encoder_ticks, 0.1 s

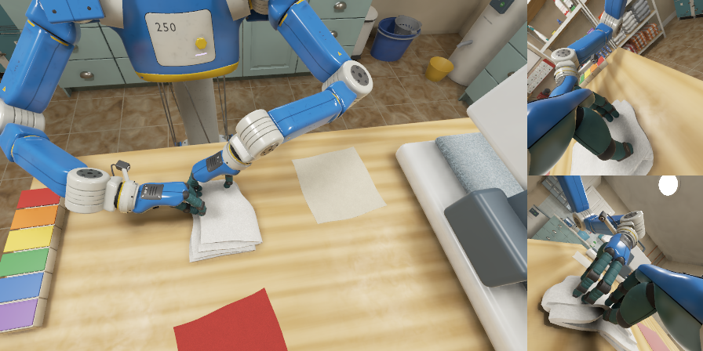R joints 32 45 -34 103 105 -43 -51, 538 -28 946, 14 56 -82, 20 80 57, 3, tips 13 29 125, 21 47 125, 4 48 126. L joints 52 43 -48 107 85 -70 -27, 482 10 933, 0 0 -100, 0 100 0, 53, tips 15 -13 124, 21 -80 125, 4 -83 125. Torso joints 605. Base. Camera 818 16 1532, -49 18 -85, 24 97 7
2411,2564,1657,3221,3241,1557,1467,3,13,29,125,21,47,125,4,48,126,2639,2534,1500,3269,3012,1255,1743,53,15,-13,124,21,-80,125,4,-83,125,605,0,0,2048

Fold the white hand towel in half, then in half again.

2416,2559,1673,3191,3279,1515,1422,0,16,43,122,20,43,123,5,44,123,2639,2533,1498,3266,3013,1254,1740,54,14,-14,125,22,-80,125,4,-85,126,605,0,0,2048
